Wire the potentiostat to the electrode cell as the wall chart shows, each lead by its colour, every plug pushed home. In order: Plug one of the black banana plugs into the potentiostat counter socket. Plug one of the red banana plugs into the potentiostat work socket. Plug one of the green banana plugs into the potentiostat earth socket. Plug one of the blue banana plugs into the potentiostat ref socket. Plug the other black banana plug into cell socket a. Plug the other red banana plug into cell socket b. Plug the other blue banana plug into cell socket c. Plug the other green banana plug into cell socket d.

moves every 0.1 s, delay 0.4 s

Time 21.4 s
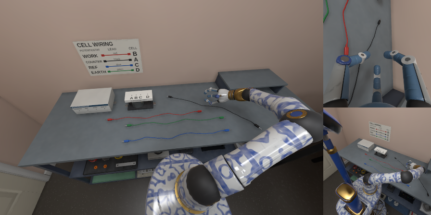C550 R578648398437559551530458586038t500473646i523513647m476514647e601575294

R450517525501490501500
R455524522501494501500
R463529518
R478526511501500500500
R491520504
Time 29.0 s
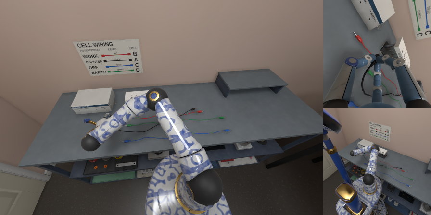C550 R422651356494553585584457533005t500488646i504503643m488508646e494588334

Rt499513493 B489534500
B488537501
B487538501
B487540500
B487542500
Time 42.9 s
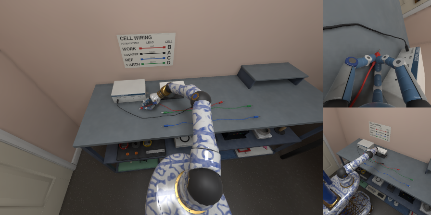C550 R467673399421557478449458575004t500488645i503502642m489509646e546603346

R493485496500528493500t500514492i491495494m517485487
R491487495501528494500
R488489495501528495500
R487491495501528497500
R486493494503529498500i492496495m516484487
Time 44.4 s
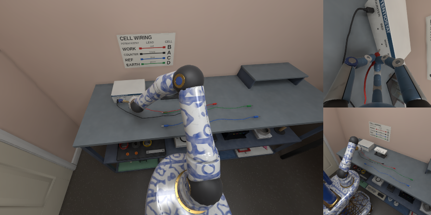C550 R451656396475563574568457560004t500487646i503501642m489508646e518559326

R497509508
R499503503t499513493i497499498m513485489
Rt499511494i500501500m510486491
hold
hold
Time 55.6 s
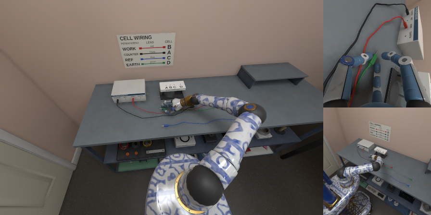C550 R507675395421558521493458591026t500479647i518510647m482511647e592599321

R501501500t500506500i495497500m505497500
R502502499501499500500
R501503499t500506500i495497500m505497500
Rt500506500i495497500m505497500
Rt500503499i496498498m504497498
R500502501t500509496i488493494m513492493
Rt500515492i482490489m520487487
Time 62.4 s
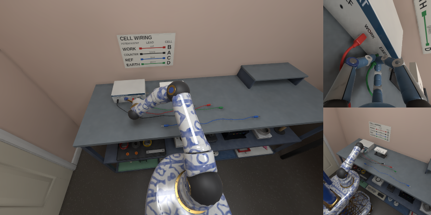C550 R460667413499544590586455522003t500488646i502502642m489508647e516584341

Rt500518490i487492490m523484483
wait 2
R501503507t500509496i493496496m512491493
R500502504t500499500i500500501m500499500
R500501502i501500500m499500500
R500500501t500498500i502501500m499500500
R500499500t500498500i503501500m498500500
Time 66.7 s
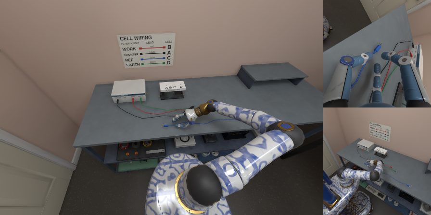C550 R524669358420559494463458583026t500479646i518510647m482511647e608597298

R477512498
R485511498
R492509499
R497505499
R499501500
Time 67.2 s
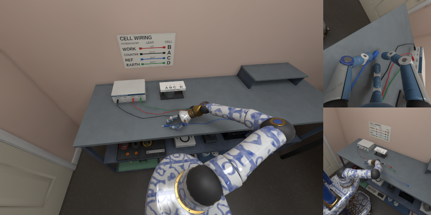C550 R514674358420559493462458583026t500479646i518510647m482511647e606599303

Rt500499501
hold
hold
R499501501t500504500i495497500m505497500
R499502502500499500500t500510500i491495500m509495500
Rt500504499i495497498m505497498
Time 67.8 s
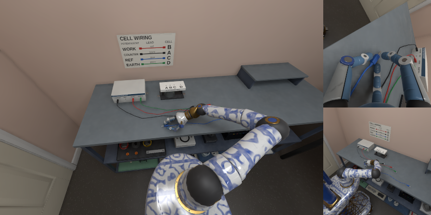C550 R511677358420559494462458583025t500480646i518510647m482511647e605601306

R500502500t500510496i488493493m512493493
Rt500511494i487493492m514491491
R500501500t500506497i494497497m507494496
Ri499500501m505492497
Rt500506497i498499499m508491495
Rt500508496i496498497m510489493
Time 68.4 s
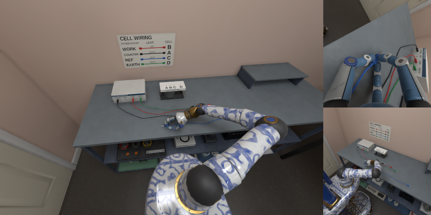C550 R510677358420559493462458582008t500487646i507504643m489509645e604601307

R500499500t500509496i495497497m511489493
R499492501
R497482502500500499500
R487471505499504498500e494475500
R476464509499509496500e487466504
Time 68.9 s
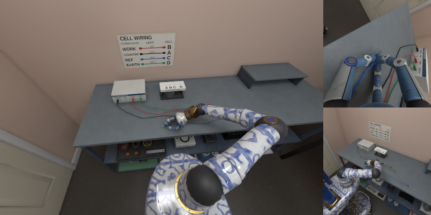C550 R510678358420559493462458582005t500487645i504503642m489508646e604601307

R467468513498516495500i497498498m510488493
R462477514498521494500t500511495i495497497m512487492
R460485514498524493500t500512494i493496496m514486490
R460490514499526494500t500514492i492495494m516485488
R462494513499527495500
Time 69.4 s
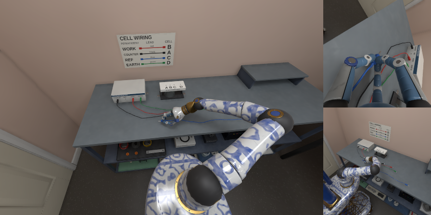C550 R505666361422562498466460585005t500487646i503502641m489508646e601591307

R464496513500527496500m515485488
R464498513501528497500i493496495
R464499513502529497500
R465499513503529498500
R465498513504529499500
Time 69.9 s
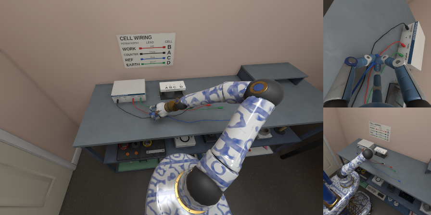C550 R485658370434571527501465594003t500487645i502501641m489507646e576563315

R464499514505529500500i494497496m515484488e427498497
R462500514506528501500e436509502
R461503515507527501500
R459505516507526502500
R457508519507523503500
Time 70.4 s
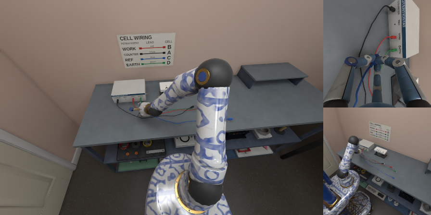C550 R464656379461569560550461577003t500487645i502501641m488507646e534548316

R456512524508520503500t499514492m515483487
R460518529505513501500
R467523531
R480520527501501500500t499515492i495498497
R491515519
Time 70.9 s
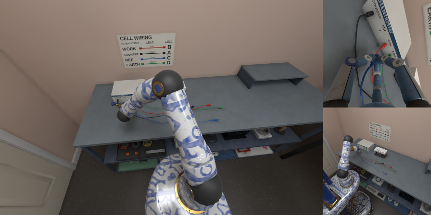C550 R443658390489559580580458542003t500487645i502501640m488507646e504559321

R498509509
hold
hold
R500500500t499515491i496498497m515482487
hold
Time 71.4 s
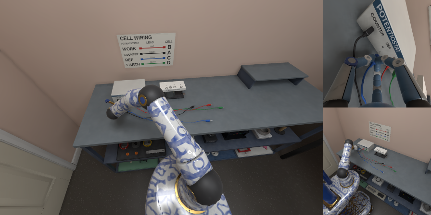C550 R431666403496557582584457534003t500487646i502501640m488507646e490578326

hold
Rt499514492i496499498m514482488
hold
Rt499515492i497499499
hold
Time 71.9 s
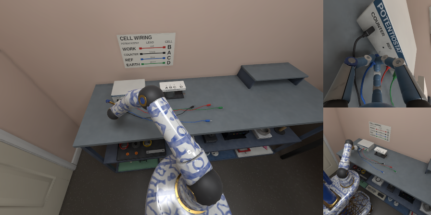C550 R431667404495557582584457534003t500487645i502501640m488507646e490579327

R500499501
R498497503503500502500
R496495505505501503500
R497496506
R500499505
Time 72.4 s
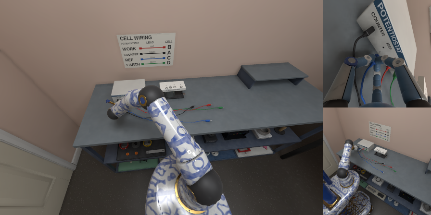C550 R431667404495557582584457534003t500487645i502501641m488507646e490579327

R502502506501500500500t499515492i498499499m514482487
R502503507t499515492
R500502508t499515492
R500500508t499515492m515482487
R499499507t499513493i500501500m514484489
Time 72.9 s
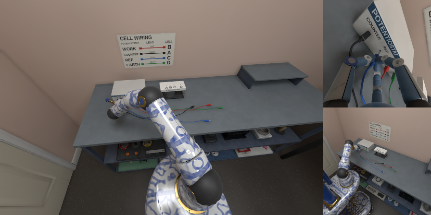C550 R430666406495553585585458532003t500487645i502501641m488507646e489580327

R499499508t498515492i498499499m515484488
Rt498515492
Rt498515492
Rt498515492
Rt498515492i499499499
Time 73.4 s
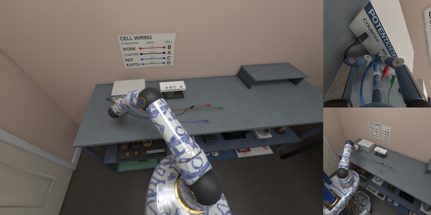C550 R430666410495552585585457531004t500487646i502501641m488506646e489582328

Rt498515492
Rt498515492i499499500
Rt498515492m514483488
Rt498515492
Rt498519489i496498498m520480483
Rt498522486i493496495m523479479
R500500504t498522486m524479479
R500500505t498522486m523479479
R501501505t498520488m521480481
R501502508t498520488
R501503511t498520488
R501502513t498520488
R501502514t498520488
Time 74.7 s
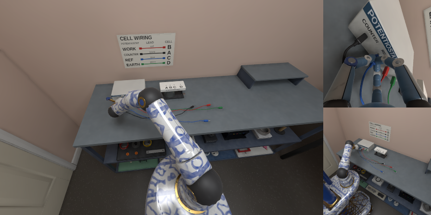C550 R430666410495552585585457532003t500487645i502501641m488506646e489582329

Rt500519489i486492489m525486482
hold
hold
hold
hold
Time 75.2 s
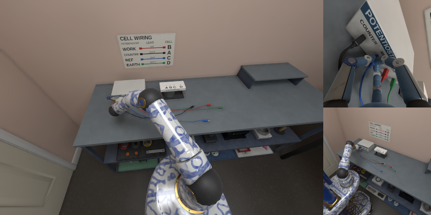C550 R430666413494552585585457532003t500487645i502501640m488506645e489584330

R501502506t500515492i490494493m519489487
R500501504t500505498i497498498m507496497
R500500502t500499500i501500500m499500500
R500499501t500499500i501501500m499500500
Rt500498500i502501501m498500500
R501497500t500498500i503502501m498500500
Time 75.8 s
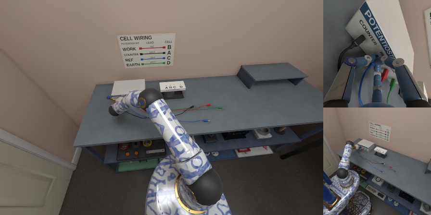C550 R429666413494552585585458532002t500488645i501501639m489507645e489584330

R501491496t500497500i504502501m497501500
R504484491
R517478484i505503502
R532474479499501500500t500498501i508505504e524462492
R545478479498506500500t500498501i509505505m498501501e527463492
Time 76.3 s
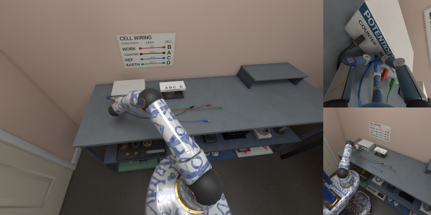C550 R429666412495552585585457531007t500485646i502501639m486509646e489583328

R554486484497511500500t500498501i508505504
R557492488497515500500i506503503
R559494491496518500500t500499500
R557496493496520500500t500499500i503501501
R556497495497521500500
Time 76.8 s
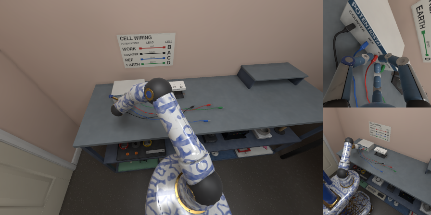C550 R439656405495553585585458531016t500481646i510506643m484510646e497568325

R555499496497522499500i501501500
R555499496497522499500
R555500497498522499500
R555501497498523499500
R555502497499523499500
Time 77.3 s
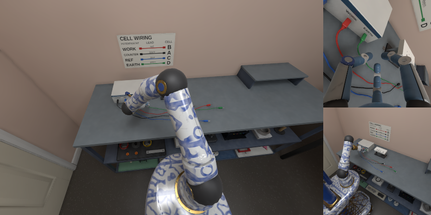C550 R473652398521558579592461504025t500479647i518510646m482510647e507558321

R555503498499522498500
R557505498500521498500e515506509
R557508498500519498500
R559511498501518498500
R558514499501515498500
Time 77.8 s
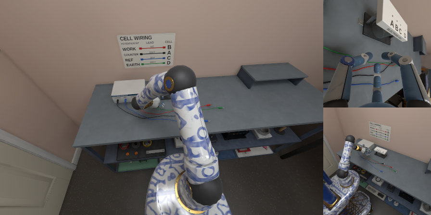C550 R503653395550560563586460469025t500479647i518510646m482510647e513556321

R553521499500510499500
R546526498500505499500
R529525498
R513520499
R504511500
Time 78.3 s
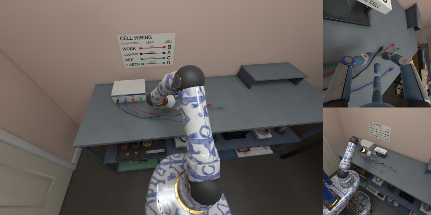C550 R534657393570558543570458442025t500479647i518510646m482510647e521558326

hold
R499500500
hold
hold
hold
